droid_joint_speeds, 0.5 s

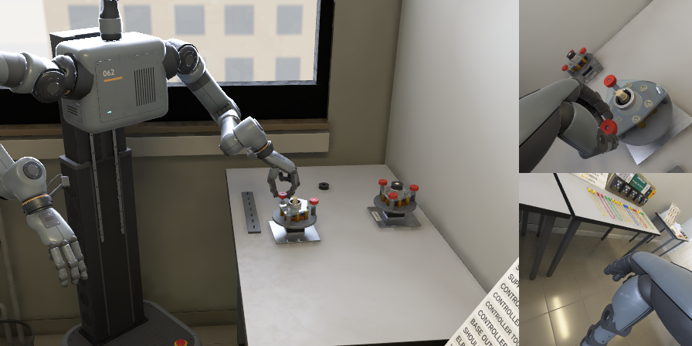R joints -12 117 -36 124 5 -14 104, 443 -405 158, 0 0 -100, 100 0 0, 96, tips 17 -13 122, 29 106 123, 6 107 125, -18 107 121. L joints -3 42 -28 124 -2 -94 85, 459 303 114, 0 0 -100, -67 -74 0, 22, tips 17 -26 124, 25 -65 125, 6 -64 125, -13 -40 66. Torso joints 740. Base. Camera 1541 -894 883, -64 65 -40, 71 71 1

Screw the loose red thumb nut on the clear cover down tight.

[0.00, 0.00, 0.01, 0.00, 0.01, 0.00, 0.00, 0.00, 0.000, 0.000, 0.000, 0.000, 0.000, 0.000, 0.000, 0.000, 0.000, 0.000, 0.000, 0.000, -0.24, 0.40, 0.15, 0.15, 0.37, 0.77, -0.65, 0.95, 0.001, -0.013, -0.003, -0.002, 0.010, -0.002, 0.000, 0.008, -0.003, 0.000, 0.000, -0.008, -0.001, 0.000, 0.000, 0.000]
